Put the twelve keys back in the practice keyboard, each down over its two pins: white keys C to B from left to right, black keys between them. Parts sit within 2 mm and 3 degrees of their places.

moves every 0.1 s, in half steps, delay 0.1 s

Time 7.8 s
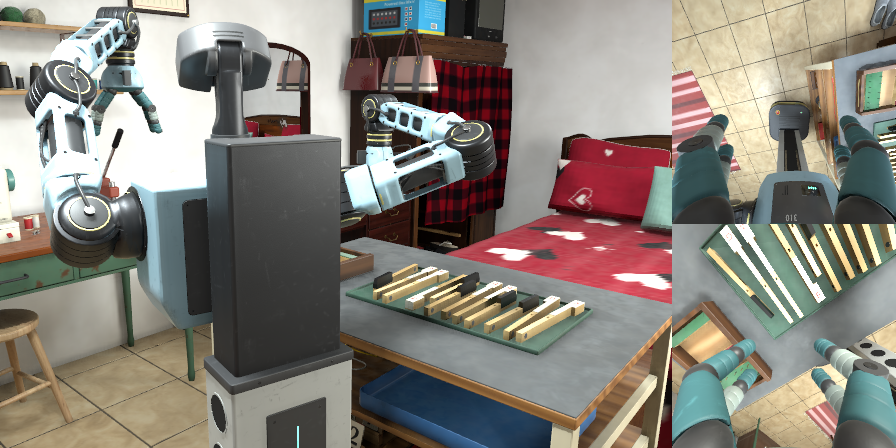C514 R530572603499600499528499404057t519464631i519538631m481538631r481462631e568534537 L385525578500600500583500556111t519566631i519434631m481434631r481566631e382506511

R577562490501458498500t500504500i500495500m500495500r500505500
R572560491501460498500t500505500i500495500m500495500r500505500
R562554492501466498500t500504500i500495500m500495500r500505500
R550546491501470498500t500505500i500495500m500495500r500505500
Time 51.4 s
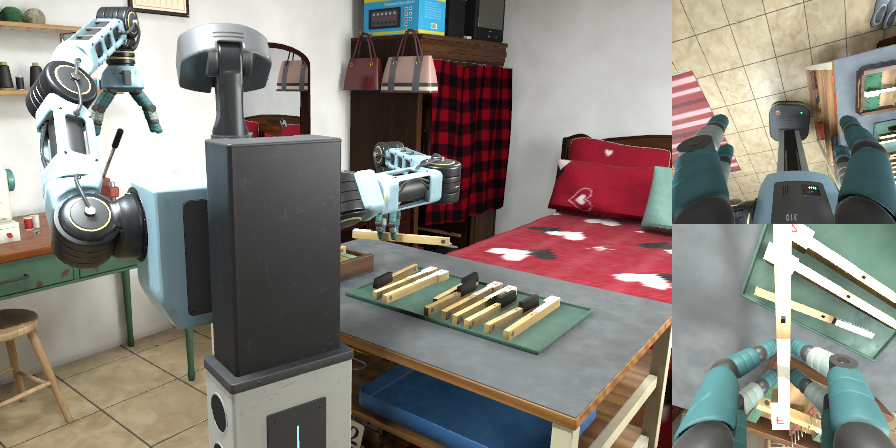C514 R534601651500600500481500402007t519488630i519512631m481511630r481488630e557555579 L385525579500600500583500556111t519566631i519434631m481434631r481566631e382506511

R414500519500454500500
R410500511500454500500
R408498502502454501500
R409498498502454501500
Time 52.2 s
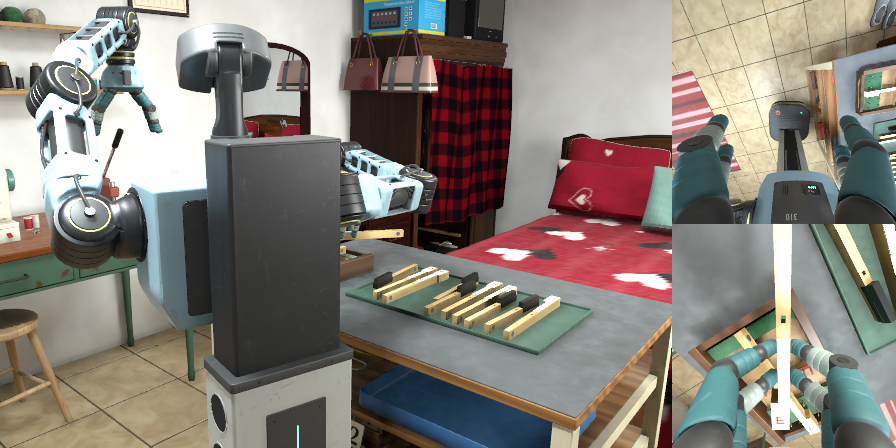C514 R507602653500600499530499405007t519488630i519512631m481511630r481488630e546561589 L385525578500600501583500556111t519566631i519434631m481434631r481566631e382507511

R401502471500452500500
R401504468501454503500
R406506467501460503500
R415508468501464503500
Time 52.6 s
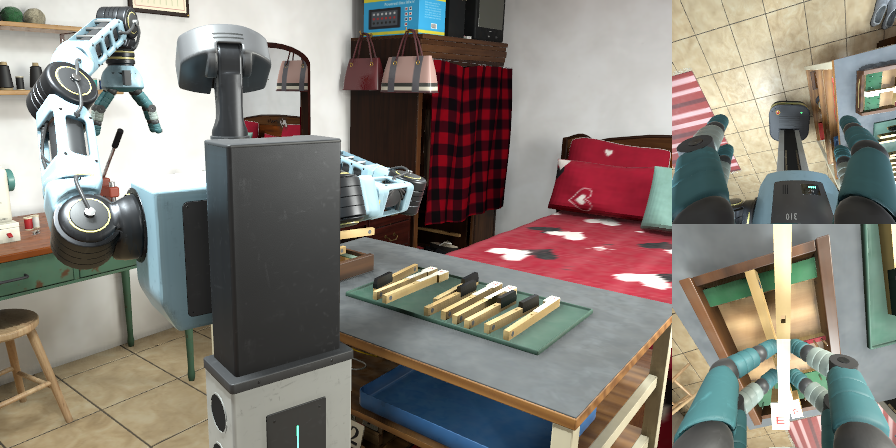C514 R490602649500600499555499416007t519488630i519512631m481511630r481488630e540563593 L385525578500600500583500556111t519566631i519434631m481434631r481566631e382507511

R429512473500474500500
R443518480500480500500
R459522486500488500500
R472524491500492500500
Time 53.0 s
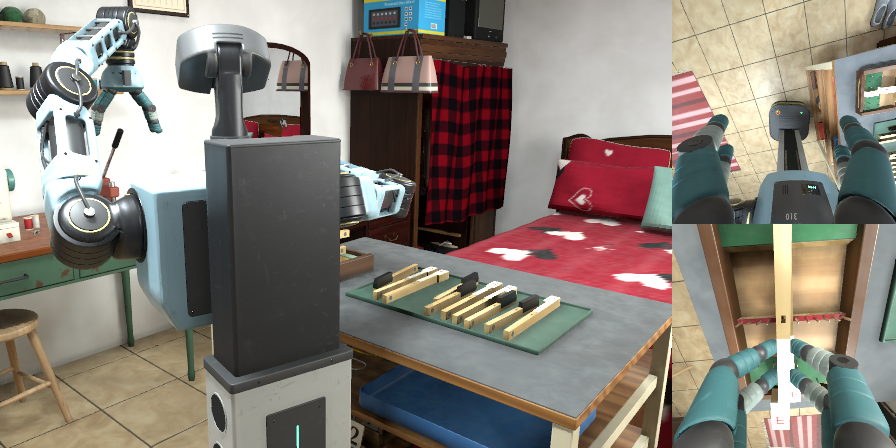C514 R478605645500600499569499427007t519488630i519512631m481511630r481488630e535565596 L385525578500600500583500556111t519566631i519434631m481434631r481566631e382507511

R486516493
hold
hold
hold
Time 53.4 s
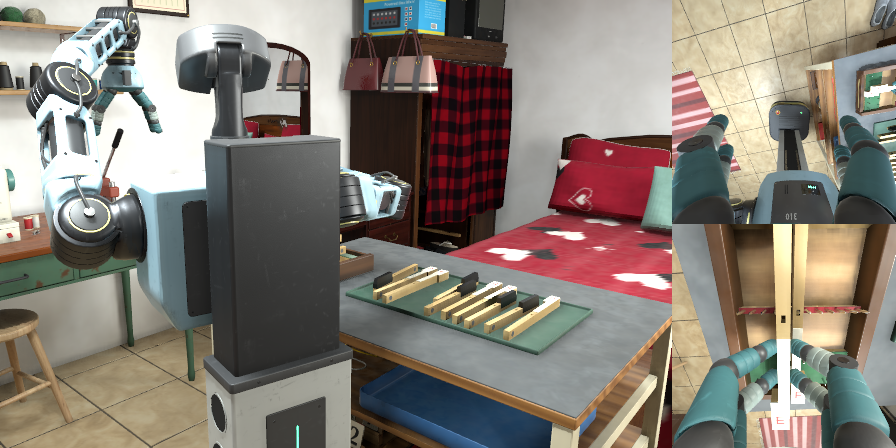C514 R474608644500600499571499430007t519488630i519512631m481511630r481488630e533566597 L385525578500600500583500556111t519566631i519434631m481434631r481566631e382507511

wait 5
R502502497
R502504497
R505506496503500499500
R505506496
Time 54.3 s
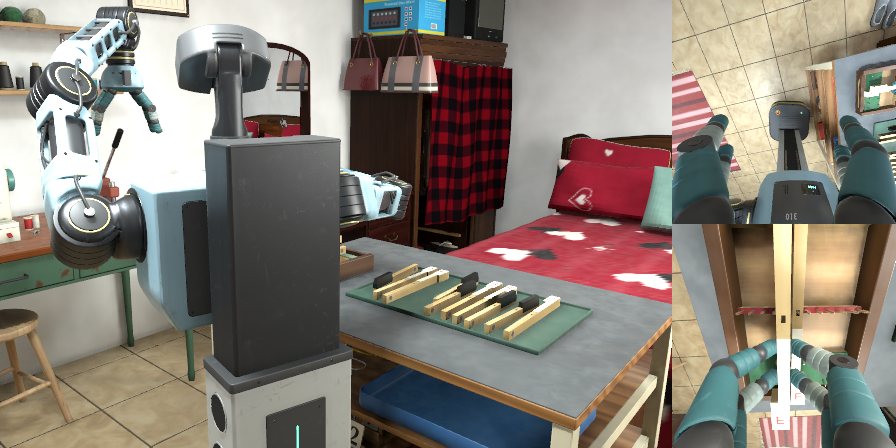C514 R474609644500600499571499430007t519488630i519512631m481511630r481488630e533566597 L385525578500600500583500556111t519566631i519434631m481434631r481566631e382507511

R505506496
R503504495
hold
hold
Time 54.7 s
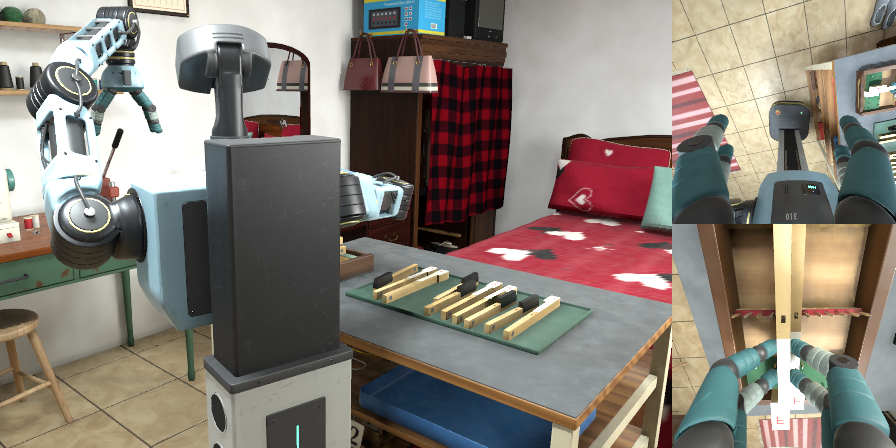C514 R475610644500600500571500430007t519488630i519512631m481511630r481488630e534566596 L385525578500600500583500556111t519566631i519434631m481434631r481566631e382507511

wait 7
R499500497
hold
R499502497
R499502497
R501504496
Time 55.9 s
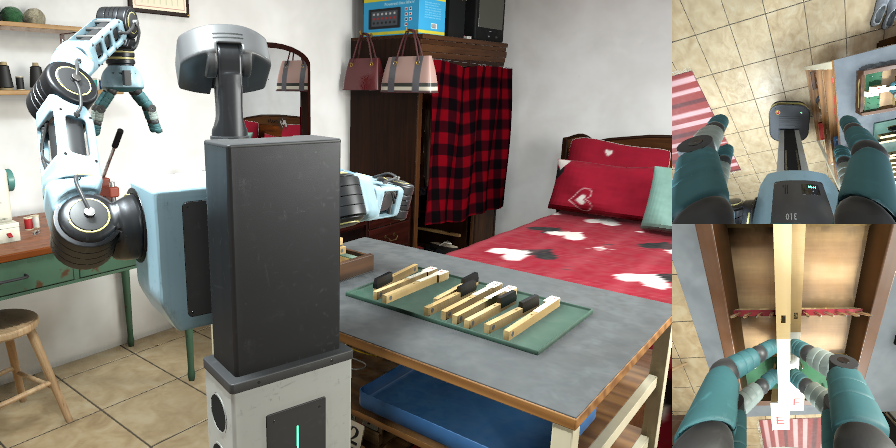C514 R475610644500600500571500430007t519488630i519512631m481511630r481488630e535566596 L385525578500600500583500556111t519566631i519434631m481434631r481566631e382507511

R499504497501500498500
R499504497
R499504497504500498500
R499504497
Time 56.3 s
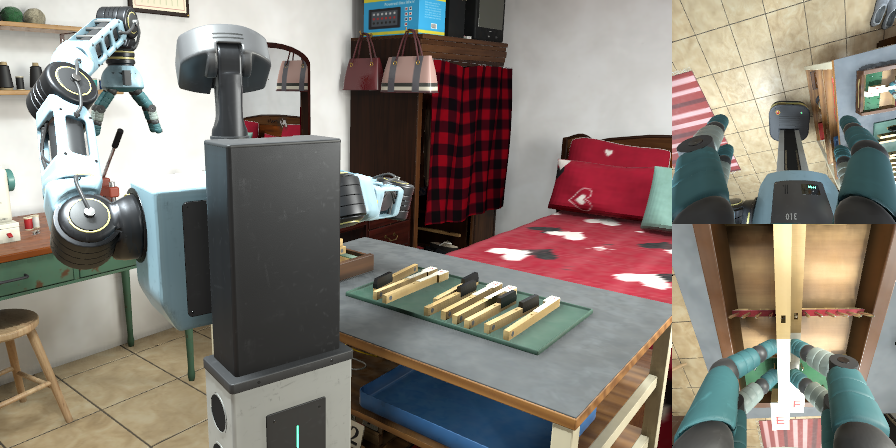C514 R475611644501600500571500430007t519488630i519512631m481511630r481488630e534567596 L385525578500600500583500556111t519566631i519434631m481434631r481566631e382507511

R499504497504500498500
R499504497
R499504497502500497500
R499504497
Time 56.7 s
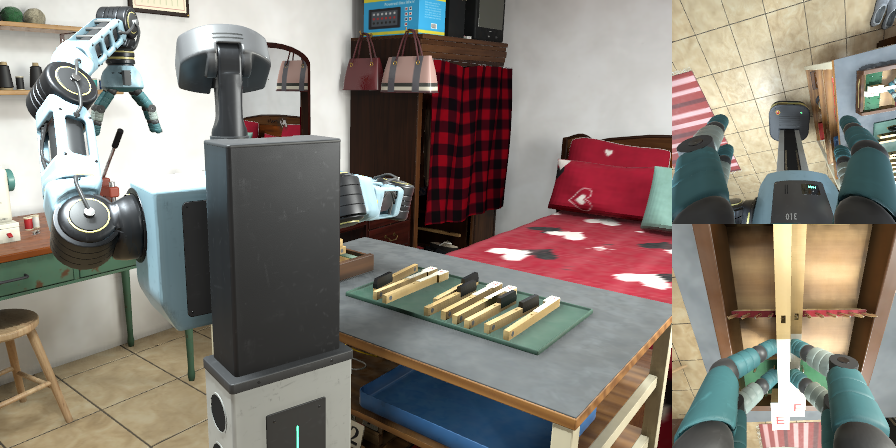C514 R475612644502600502571500430007t519488630i519512631m481511630r481488630e535567596 L385525578500600501583500556111t519566631i519434631m481434631r481566631e382507511

hold
R499502497
hold
hold
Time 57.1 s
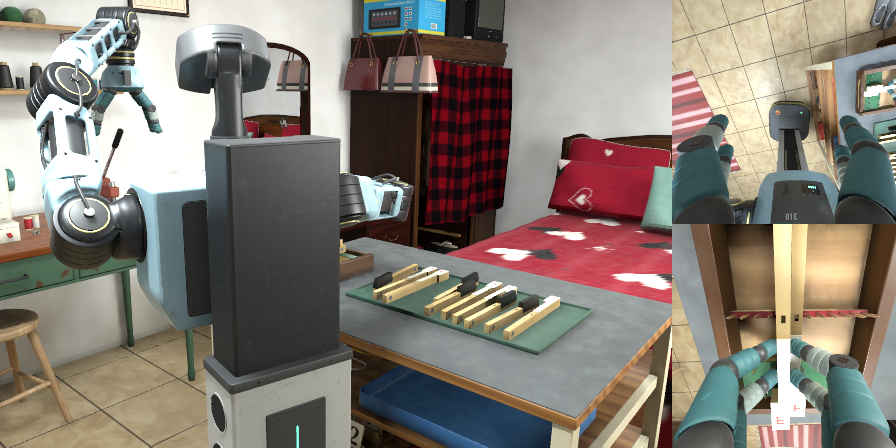C514 R475613644503600502571500430007t519488630i519512631m481511630r481488630e534567596 L385525578500600500583500556111t519566631i519434631m481434631r481566631e382507511

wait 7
Rt500505498i500490496m500491497r500509497
Rt500501500i500499500m500499500r500499500
Rt500498500i500502500m500502500r500498500
Rt500496500i500505500m500504500r500496500
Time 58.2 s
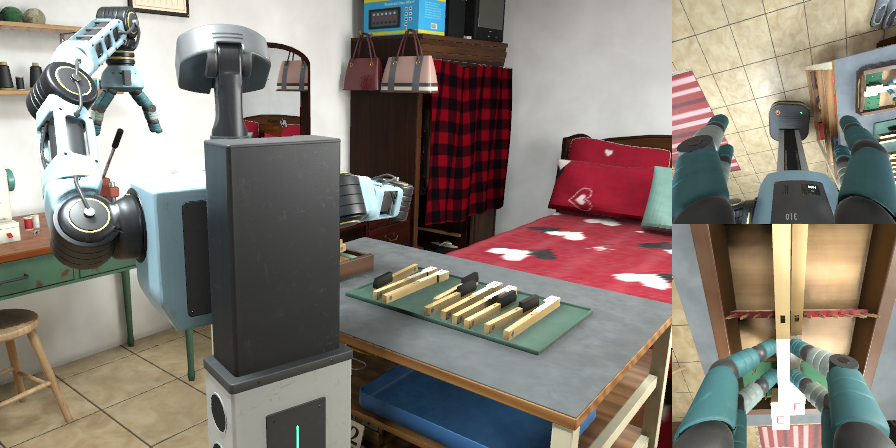C514 R475613644503600502571500430009t519486631i519512631m481512631r481486631e534567596 L385525578500600501583500556111t519566631i519434631m481434631r481566631e382507511

Rt500495500i500508500m500507500r500495500
Rt500495500i500508500r500495500
Rt500497500i500508500r500497500
hold
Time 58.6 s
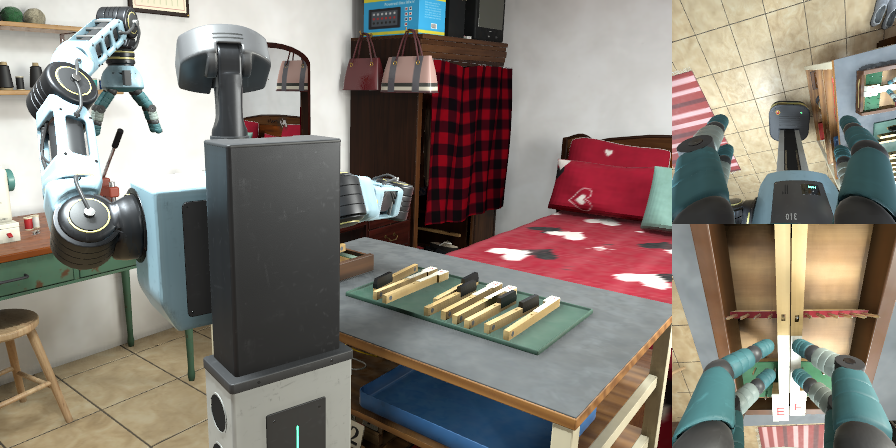C514 R475613644503600502571500430020t519482631i519517631m481518631r481482631e534567596 L385525578500600500583500556111t519566631i519434631m481434631r481566631e382507511

Ri500502500
Ri500499500
R498494496i500498500
R498492496
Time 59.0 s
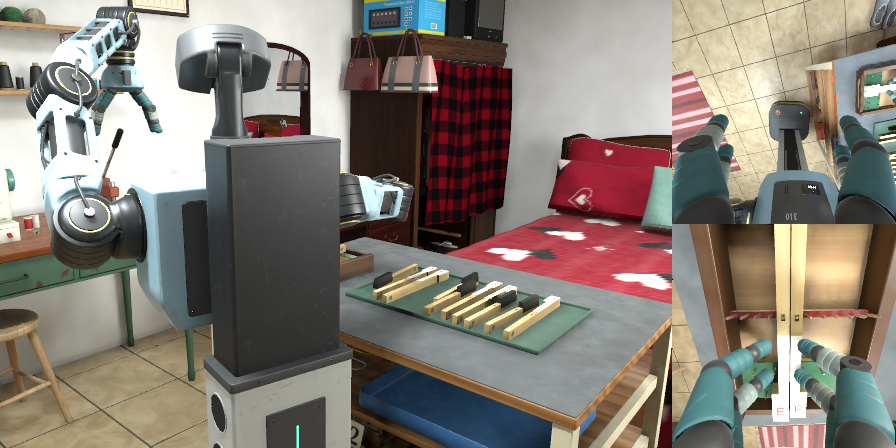C514 R475613644503600502571500430025t519480631i519521631m481519631r481481631e534567596 L385525578500600500583500556111t519566631i519434631m481434631r481566631e382507511

R499486497499500502500
R499482497
R501478498496500502500
R501478498496500502500
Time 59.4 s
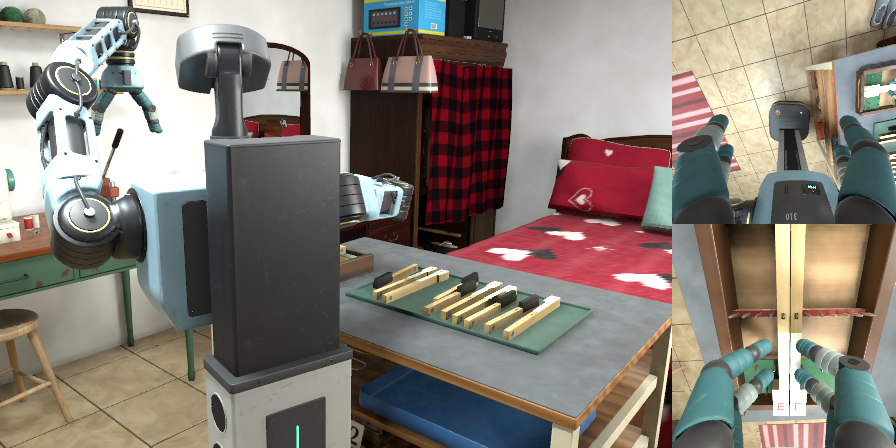C514 R475611644502600502571500430024t519480631i519520631m481519631r481481631e534567596 L385525578500600500583500556111t519566631i519434631m481434631r481566631e382507511

R500480500496500502500
R500482500
R499486497499500502500
hold
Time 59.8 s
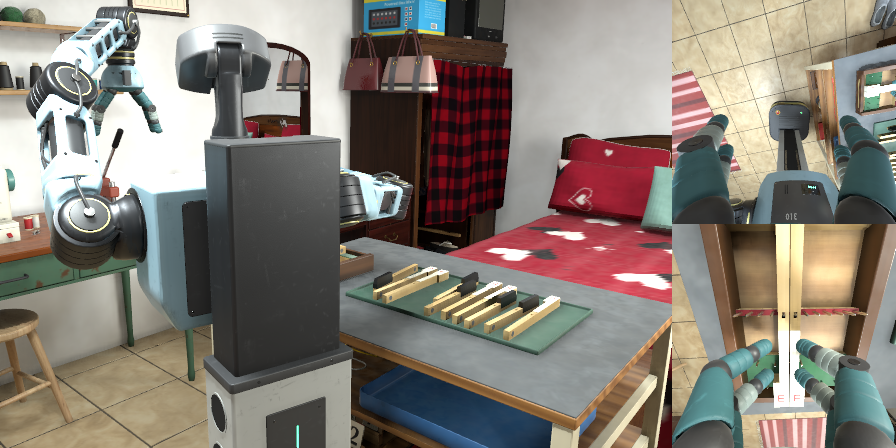C514 R475608644501600500571499430024t519480631i519520631m481519631r481481631e534566597 L385525578500600500583500556111t519566631i519434631m481434631r481566631e382507511

hold
R499498497
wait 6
R506490499500504500500
R514484500500508500500
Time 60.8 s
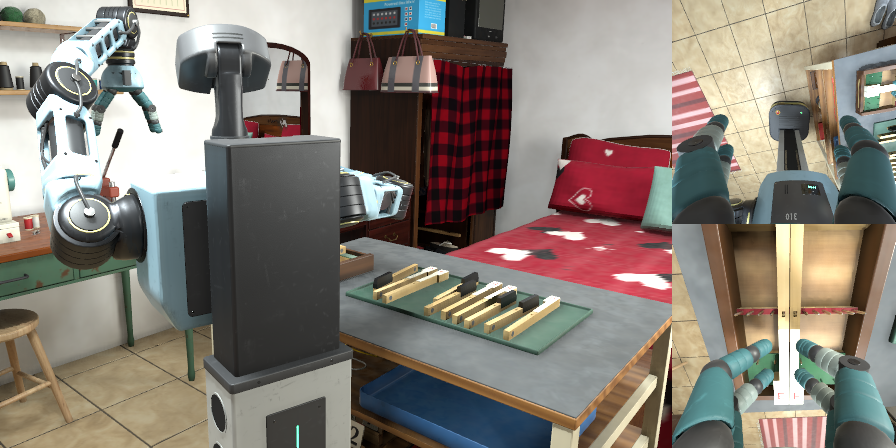C514 R475608644500600500571499430024t519480631i519520631m481519631r481481631e534566597 L385525578500600500583500556111t519566631i519434631m481434631r481566631e382507511

R527478504500514500500
R540478506500518500500
R550480508500524500500
R559484509500532500500
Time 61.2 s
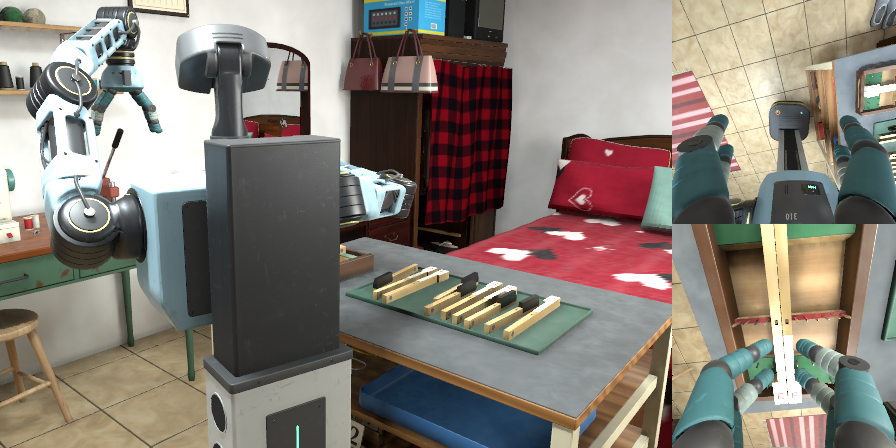C514 R481604645500600500564500423024t519480631i519520631m481519631r481481631e537564595 L385525578500600500583500556111t519566631i519434631m481434631r481566631e382507511

R564488510500538500500
R566490509500544500500
R566492509501546498500t500503499i500495499m500494498r500506498
R568492508501546498500t500502500i500498500m500499500r500501500
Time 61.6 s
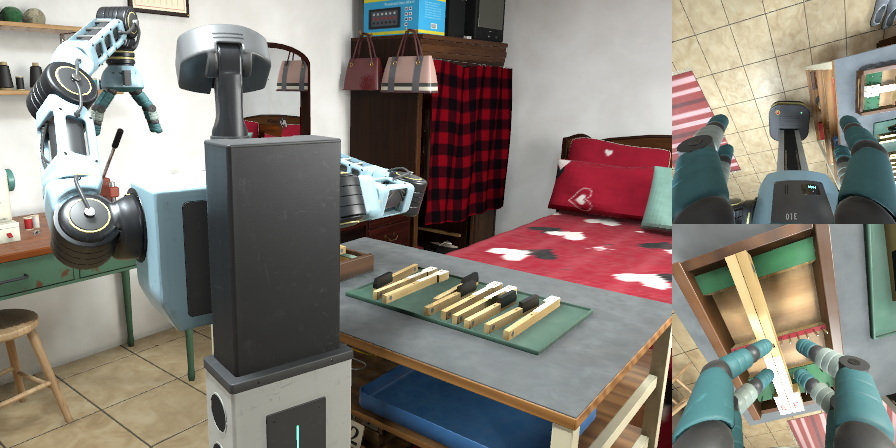C514 R492603647500600500544500410022t519481631i519519631m481518631r481481631e543562592 L385525578500600500583500556111t519566631i519434631m481434631r481566631e382507511

R567494505501546498500t500504499i500494498m500493498r500506498
R567494502500546500500t500499501i500501501m500501501r500498501
R566494499500546500500t500503500i500494499m500494499r500506499
R566494499500546500500t500499501i500502501m500503501r500498501
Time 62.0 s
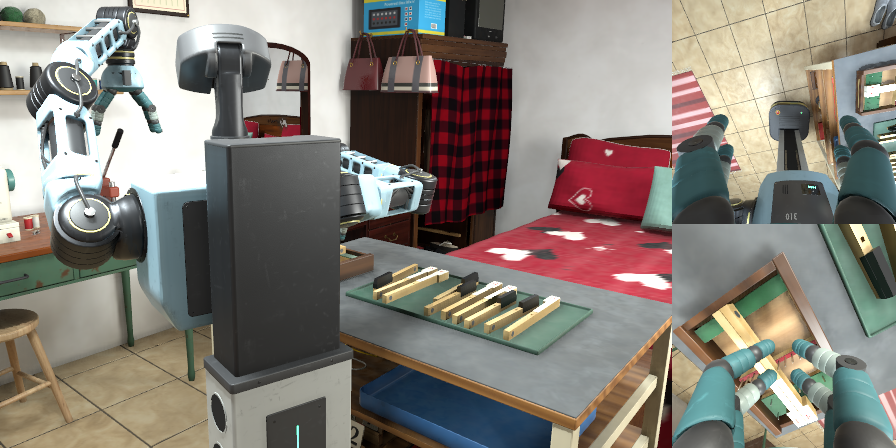C514 R503602648500600500519500402017t519483631i519516630m481515630r481484630e548560588 L385525578500600500583500556111t519566631i519434631m481434631r481566631e382507511

R564496495500546500500
R562498492498548499500
R560498488499548497500r500498501
R560498483501548498500
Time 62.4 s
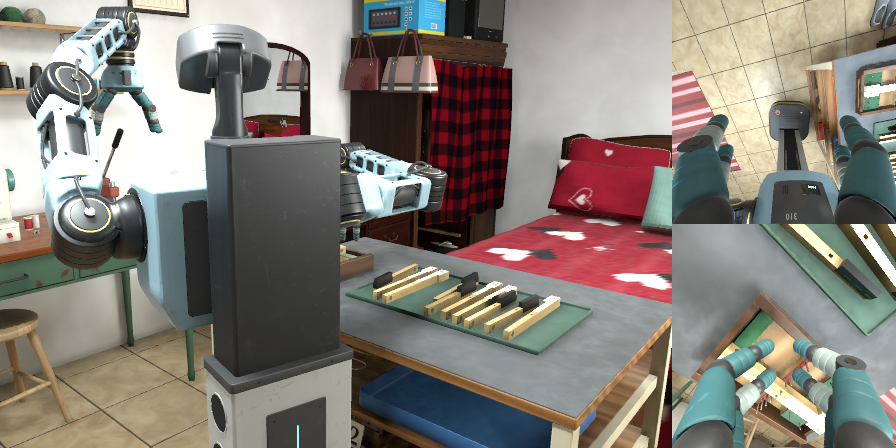C514 R512602648499600500496500400019t519483631i519517631m481517631r481483631e552558584 L385525578500600500583500556111t519566631i519434631m481434631r481566631e382507511

R561498482501546498500
R563498483500546500500
R564498481500546500500
R565498479500546500500
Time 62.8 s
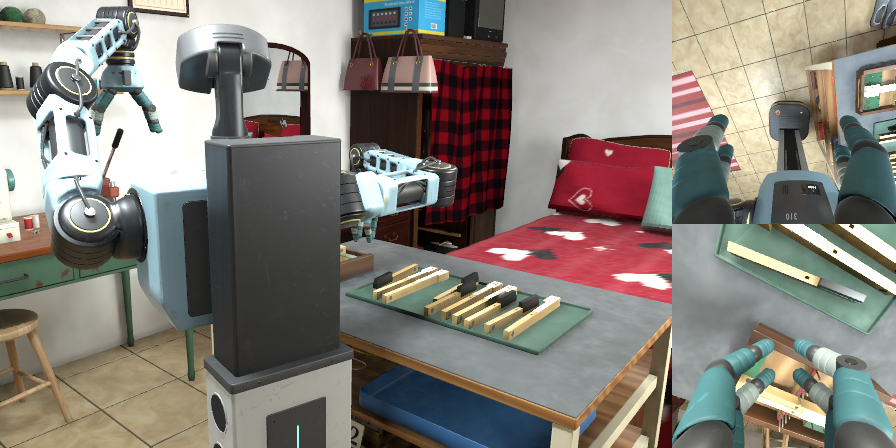C514 R523602645500600500466500406019t519482631i519518631m481518631r481482631e558554577 L385525578500600500583500556111t519566631i519434631m481434631r481566631e382507511

R565498477500546500500
R564496478500546500500
R565494477500548500500
R566494475500548500500
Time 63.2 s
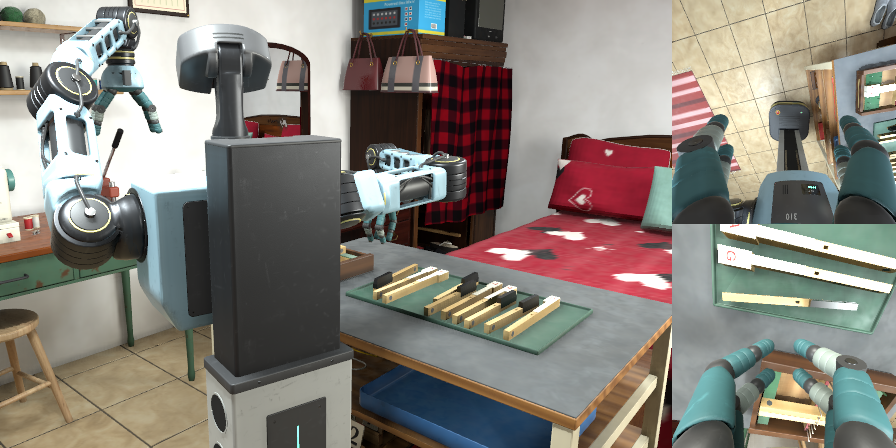C514 R534602642500600500443500418019t519482631i519518631m481518631r481482631e562550570 L385525578500600500583500556111t519566631i519434631m481434631r481566631e382507511

R565494472498546499500
R566496471498546499500
R564496471500546500500
R564498471501546498500
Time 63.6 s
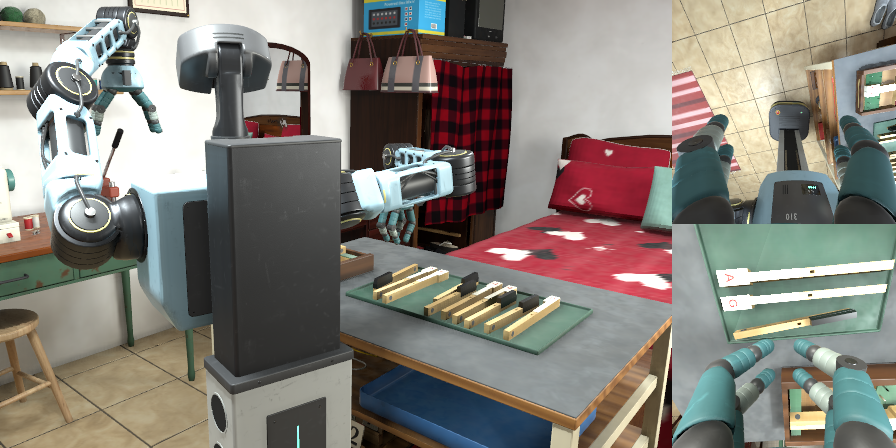C514 R545601638500600500423500436019t519482631i519518631m481518631r481482631e565546564 L385525578500600500583500556111t519566631i519434631m481434631r481566631e382507511

R561496472501546498500
R559496470500546500500
R556500468500548500500
R555504465500548500500e509490465
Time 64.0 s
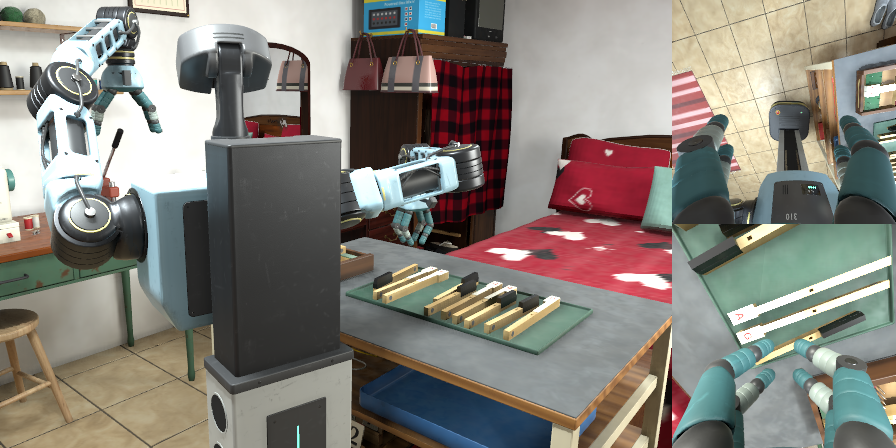C514 R554601634500600500410500456019t519482631i519518631m481518631r481482631e566543559 L385525578500600500583500556111t519566631i519434631m481434631r481566631e382507511

R553504461498546499500
R551502458500546500500
R550502456500546500500
R549502454500546500500
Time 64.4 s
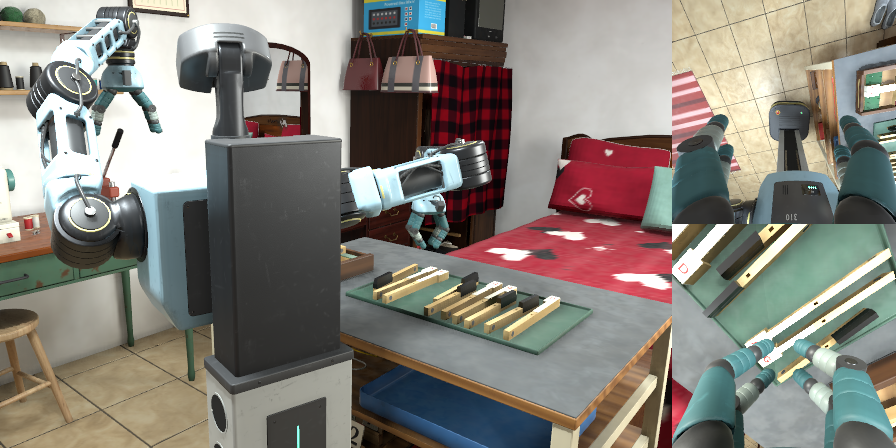C514 R564602627500600500401500485019t519482631i519518631m481518631r481482631e568540551 L385525578500600500583500556111t519566631i519434631m481434631r481566631e382507511

R547506452500548500500
R548508451498546499500
R548510448498546499500e504492459
R546512447500546500500
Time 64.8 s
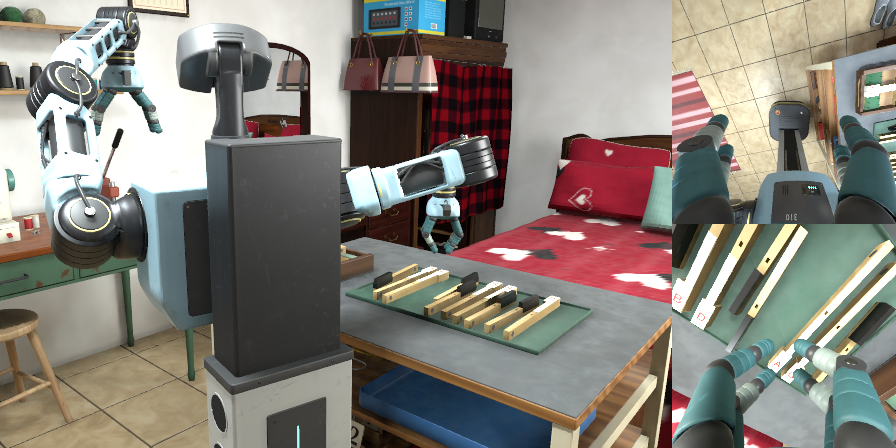C514 R572604620500600500401500511019t519482631i519518631m481518631r481482631e569538544 L385525578500600500583500556111t519566631i519434631m481434631r481566631e382507511

R547516442500548500500
R546518440500548500500
R549520439498546499500
R549524439498546499500
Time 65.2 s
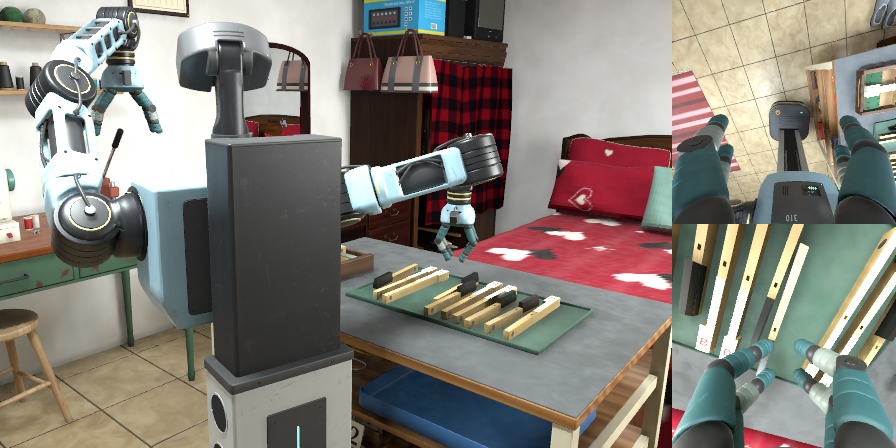C514 R580607611500600500407500538019t519482631i519518631m481518631r481482631e569536536 L385525578500600500583500556111t519566631i519434631m481434631r481566631e382506511

R546532440498542499500e497500462
R541540441501540498500
R532544447501532498500
R523544455500526500500
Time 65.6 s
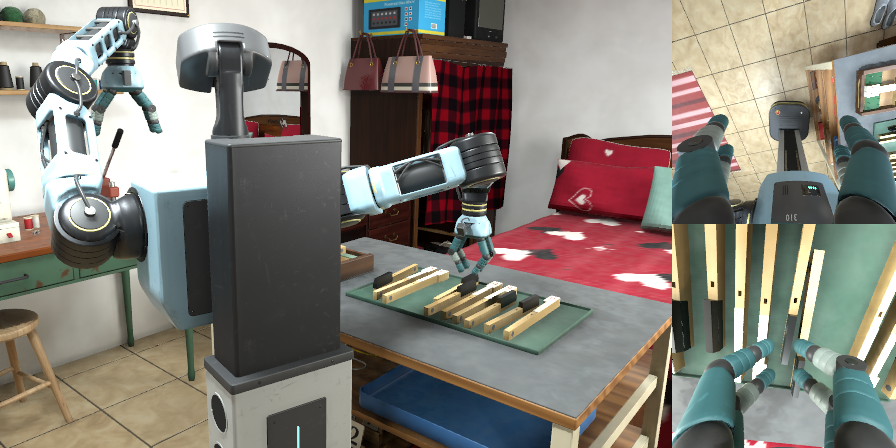C514 R586612602500600500417500556019t519482631i519518631m481518631r481482631e569536532 L385525578500600500583500556111t519566631i519434631m481434631r481566631e382507511

R517536465500520500500
R513526475500514500500
R507514483
R504506491
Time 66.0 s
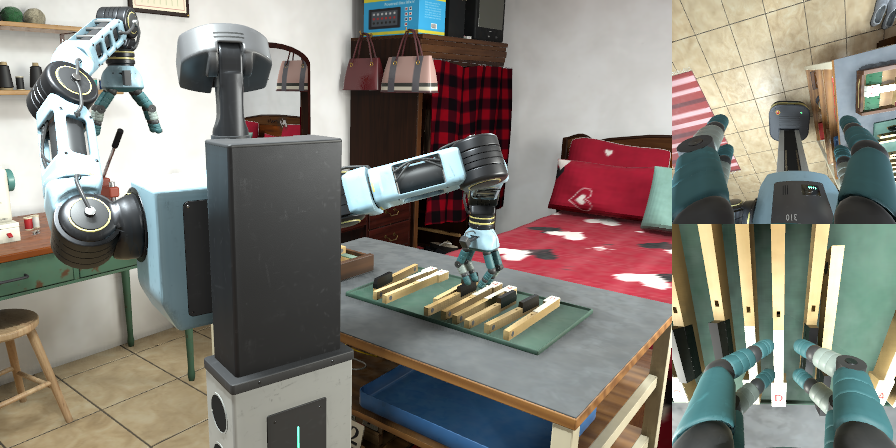C514 R589618597500600500424500565019t519482631i519518631m481518631r481482631e568537528 L385525578500600500583500556111t519566631i519434631m481434631r481566631e382507511

hold
hold
hold
R499498497
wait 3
R502502497500502500500
R502504497
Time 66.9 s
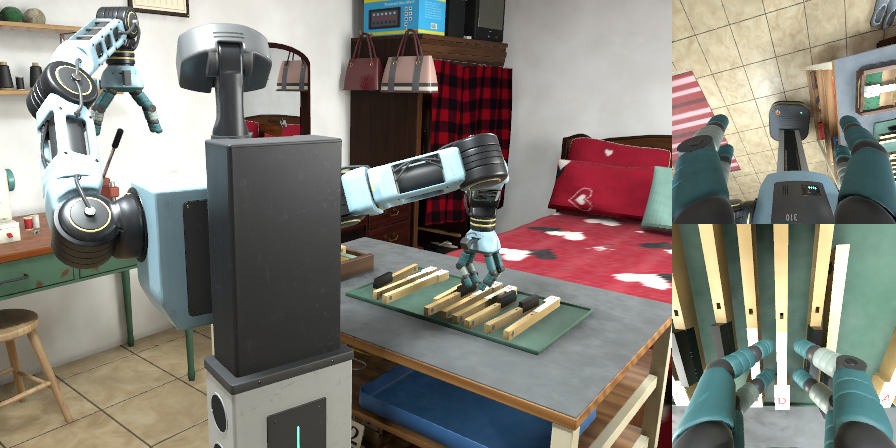C514 R590619596500600500424500566019t519482631i519518631m481518631r481482631e568537528 L385525578500600501583500556111t519566631i519434631m481434631r481566631e382507511

R505510496
R505512496
R503518495
R502520497
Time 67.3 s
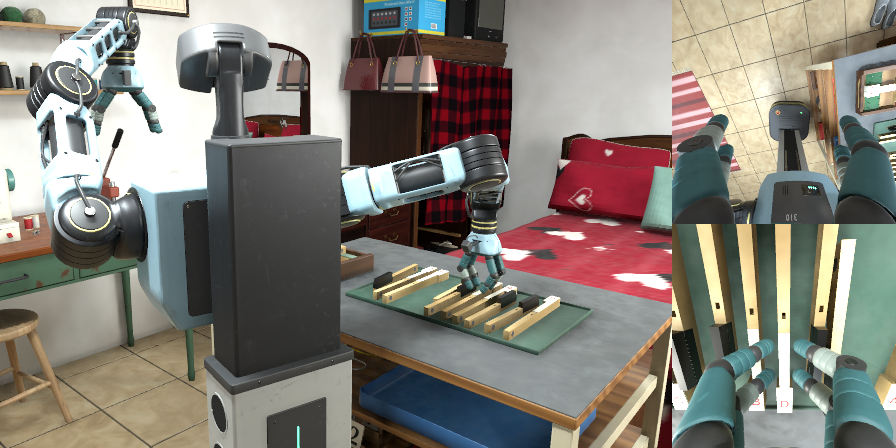C514 R590620596500600500425500566019t519482631i519518631m481518631r481482631e569537528 L385525578500600501583500556111t519566631i519434631m481434631r481566631e382507511

R501522496
R499520497
R498514499
R498508499
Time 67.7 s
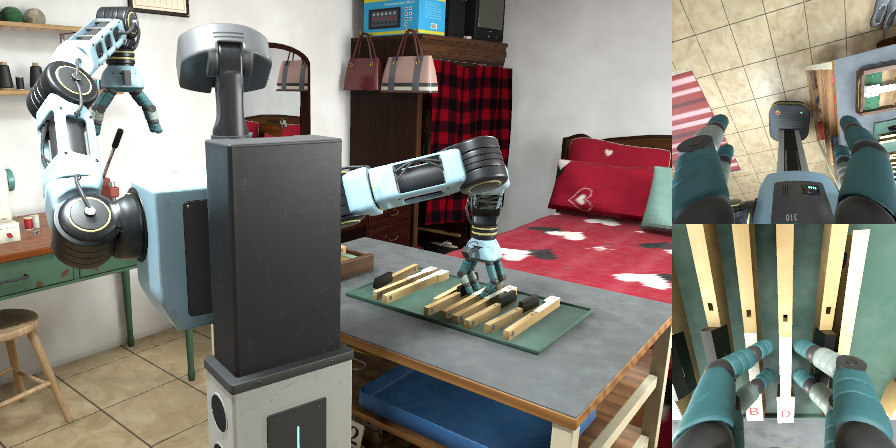C514 R591624596500600500425500566019t519483631i519518631m481518631r481482631e569538530 L385525578500600501583500556111t519566631i519434631m481434631r481566631e382507511

R501504498
hold
hold
R499498497t500499500
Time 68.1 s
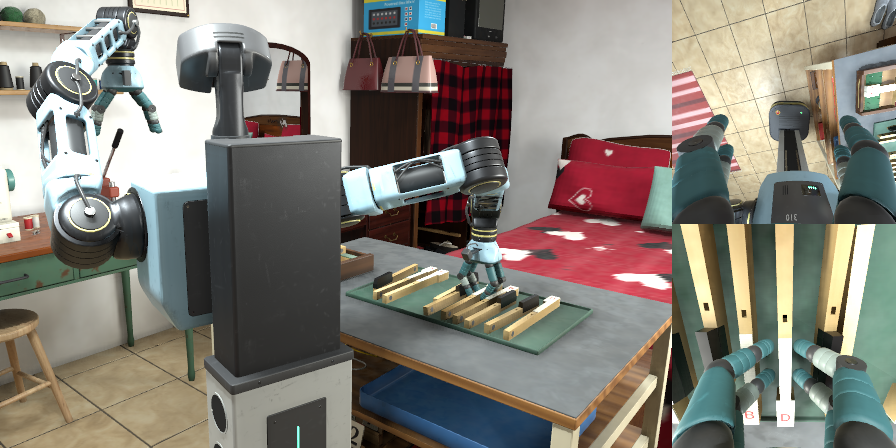C514 R591625596500600500425500566019t519482631i519518631m481518631r481482631e569539530 L385525578500600501583500556111t519566631i519434631m481434631r481566631e382507511

Rt500505500i500496500m500496500r500506500e502508497
hold
Rt500505500i500496500m500496500r500506500
Rt500505500i500496500m500496500r500506500
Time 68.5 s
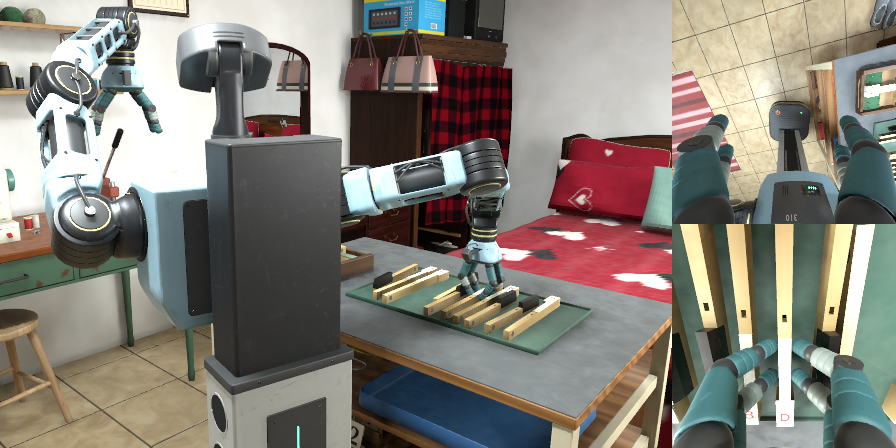C514 R591625596500600500425500566012t519487631i519515631m481515631r481487631e569539529 L385525578500600501583500556111t519566631i519434631m481434631r481566631e382506511

Rt500503500i500501500m500501500r500501500
Rt500505498i500493498m500493498r500508497
Rt500509496i500485494m500485494r500515493
Rt500512494i500479491m500479490r500519490
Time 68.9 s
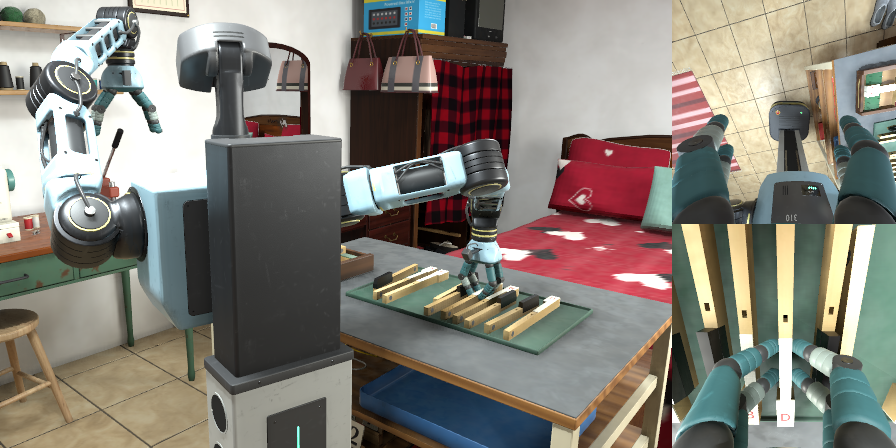C514 R591625596500600500425500566009t519489631i519514631m481514631r481489631e569539529 L385525578500600501583500556111t519566631i519434631m481434631r481566631e382506511

hold
Ri500481491m500481491
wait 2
R499496497
R499494497
R499490497
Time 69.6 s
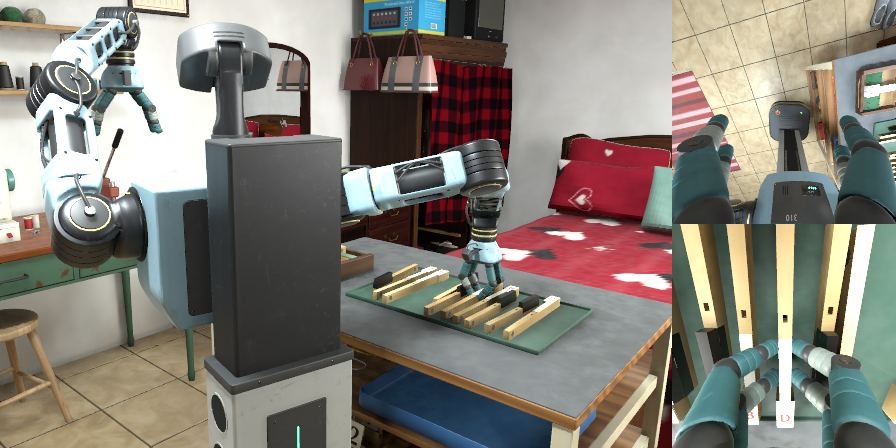C514 R591625596500600500425500566007t519490631i519513631m481513631r481489631e569539529 L385525578500600501583500556111t519566631i519434631m481434631r481566631e382506511

R499486497
R499482497
R501480496
R501476496
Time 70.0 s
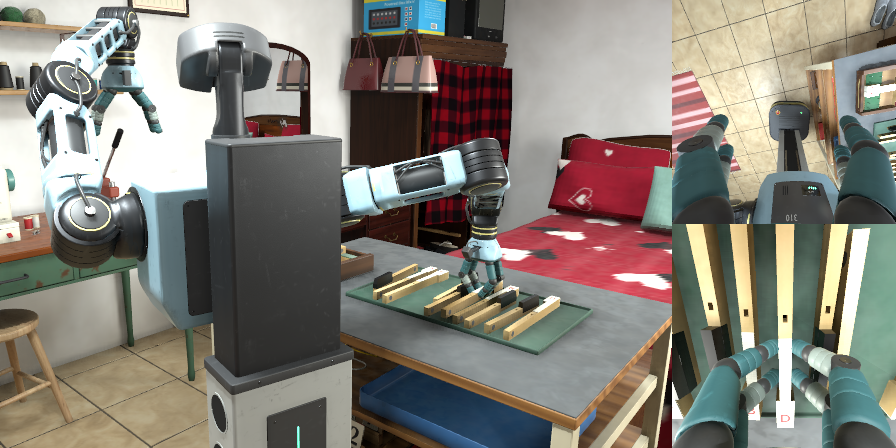C514 R591623596501600500425500566007t519490631i519513631m481513631r481489631e569538529 L385525578500600500583500556111t519566631i519434631m481434631r481566631e382506511

R499472497
R498468499
R498464499
R495458507500496500500
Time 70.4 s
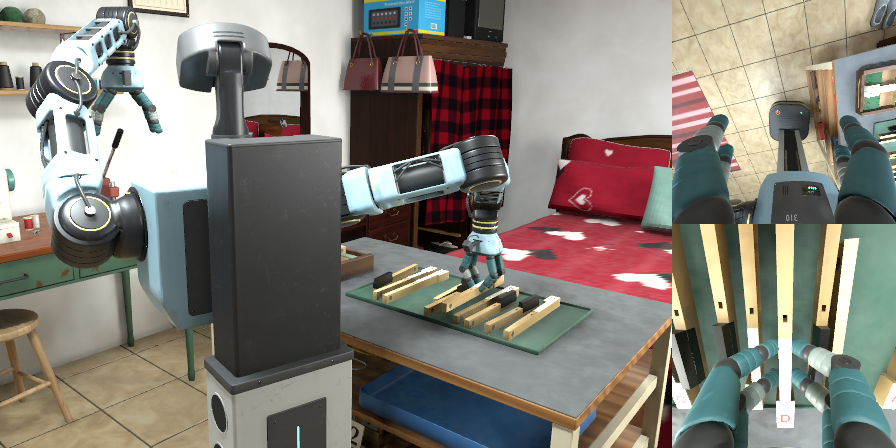C514 R591619596501600500425500566007t519490631i519513631m481513631r481489631e569537528 L385525578500600500583500556111t519566631i519434631m481434631r481566631e382506511

R490454515500490500500
R480452532500480500500
R470454547500470500500e502502528
R462460559500462500500
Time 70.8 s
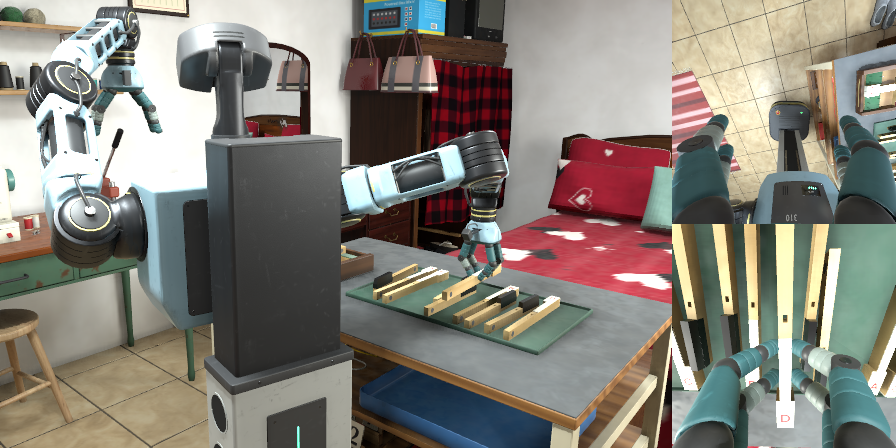C514 R590612598501600500422500563007t519490631i519513631m481513631r481489631e568535528 L385525578500600501583500556111t519566631i519434631m481434631r481566631e382506511

R458466564500456500500
R457472563500454500500
R456478560500452500500
R456482557502452501500
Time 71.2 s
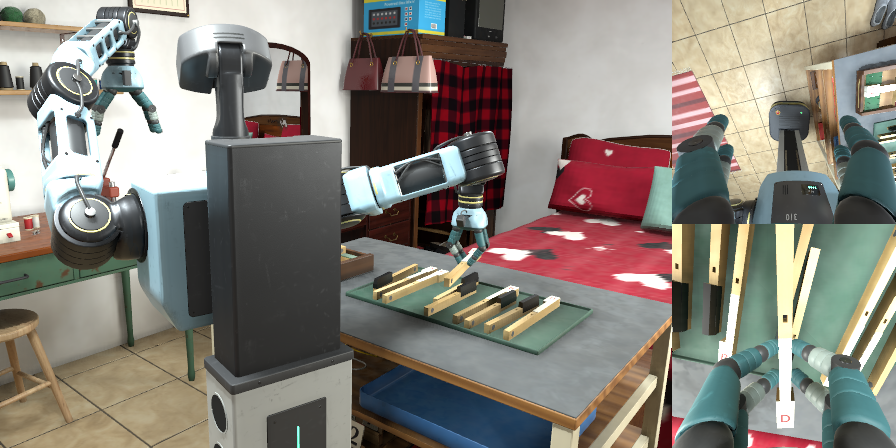C514 R582606610501600500408501540007t519490631i519513631m481513631r481489631e569536537 L385525578500600500583500556111t519566631i519434631m481434631r481566631e382507511

R459484556502452501500
R460484555502452501500e502520550
R459486552500452500500
R456488550500452500500
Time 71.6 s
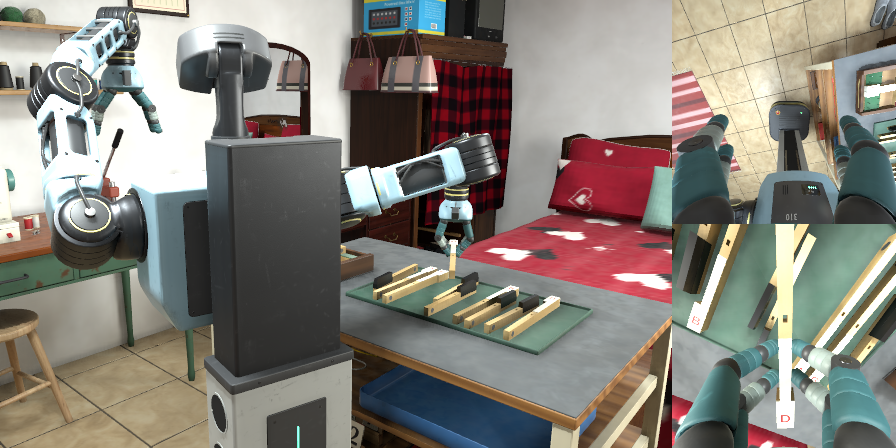C514 R576604618500600500401500517007t519490631i519513631m481513631r481489631e569537543 L385525578500600501583500556111t519566631i519434631m481434631r481566631e382507511

R453490548500452500500
R450490544500452500500
R448492540500452500500
R445494537502452501500
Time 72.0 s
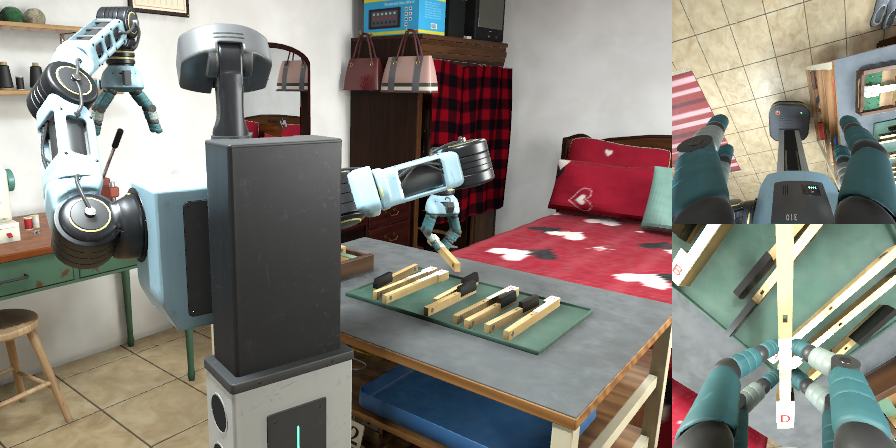C514 R569602627500600500401500489007t519490631i519513631m481513631r481489631e568540551 L385525578500600501583500556111t519566631i519434631m481434631r481566631e382507511

R443494533502452501500
R440496531502452501500
R435496528500452500500
R433496527500452500500
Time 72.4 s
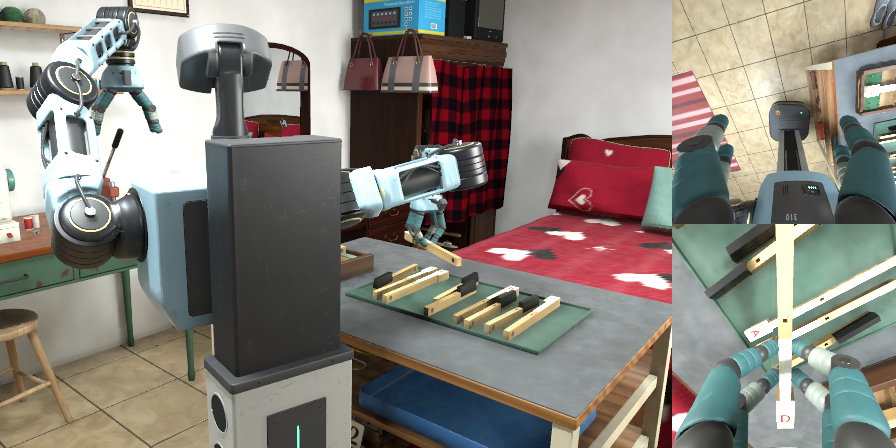C514 R559602634500600500409500459007t519490631i519513631m481513631r481489631e566543559 L385525578500600501583500556111t519566631i519434631m481434631r481566631e382507511

R435496528500452500500
R434496529502452501500
R432496528502452501500
R430498527500454500500
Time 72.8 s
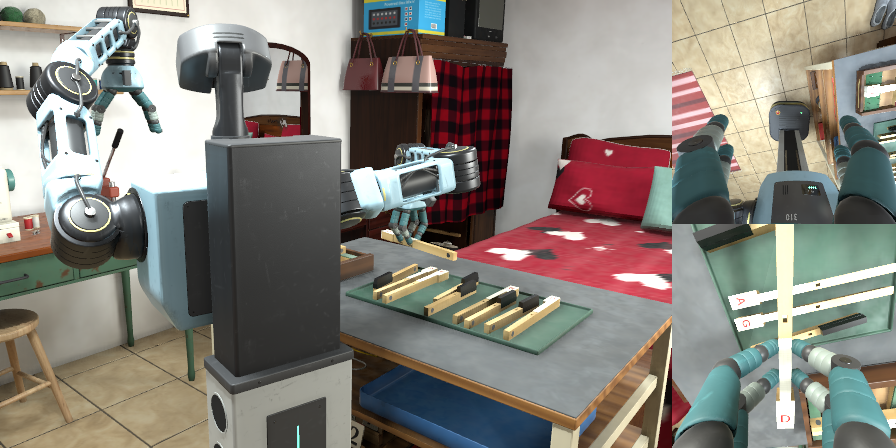C514 R548601639500600500423500436007t519490631i519513631m481513631r481489631e564546565 L385525578500600501583500556111t519566631i519434631m481434631r481566631e382507511

R427500525500452500500
R428502523500452500500
R428502523502452501500
R428500523502452501500t500510495i500481490r500517492
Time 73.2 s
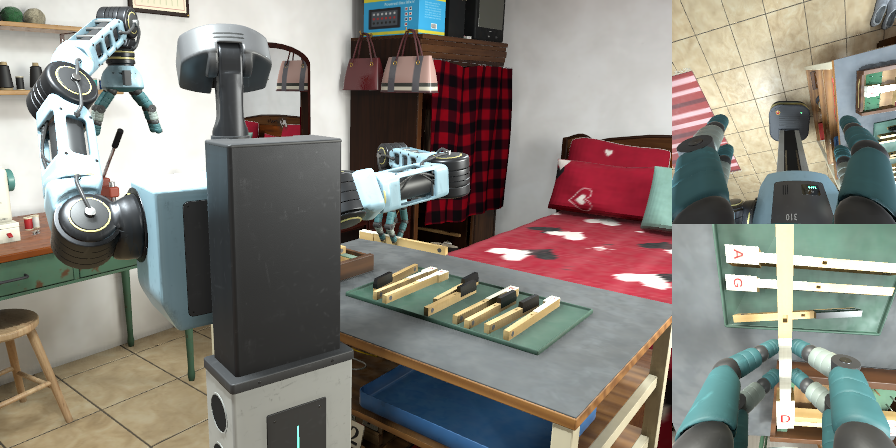C514 R536602644500600500444500417007t519490631i519513631m481513631r481490631e561550572 L385525578500600501583500556111t519566631i519434631m481434631r481566631e382507511

R427498525502452501500
R430496524500452500500
R431496526500454500500
R431496523500452500500
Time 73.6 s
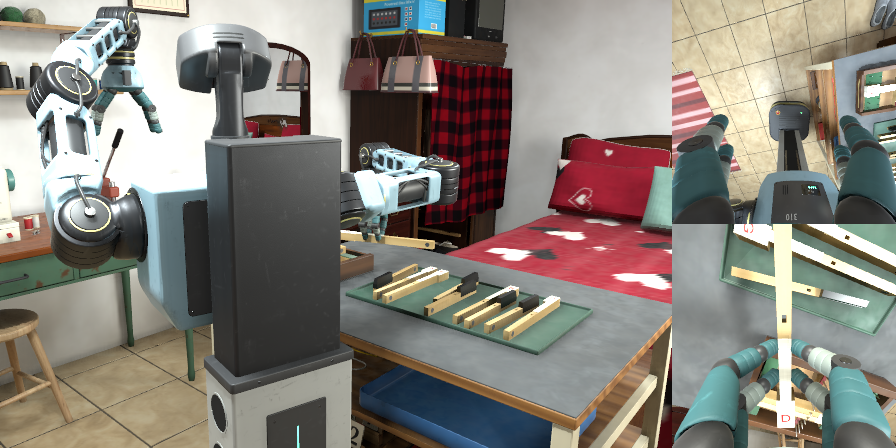C514 R526602648500600500465500406007t519489630i519513630m481513631r481489631e557554578 L385525578500600501583500556111t519566631i519434631m481434631r481566631e382507511

R430500520500452500500
R428500516502452501500e460520540
R426500512502452501500
R425500507502452501500
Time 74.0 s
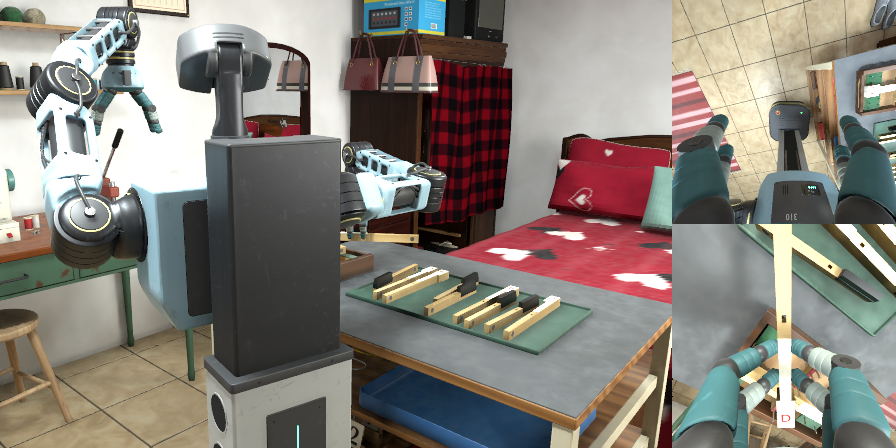C514 R514602652500600499492499400007t519489630i519513630m481513631r481489631e551559585 L385525578500600501583500556111t519566631i519434631m481434631r481566631e382506511

R423502503501452498500
R423502498501452498500
R425500497500452500500
R422498493502452501500
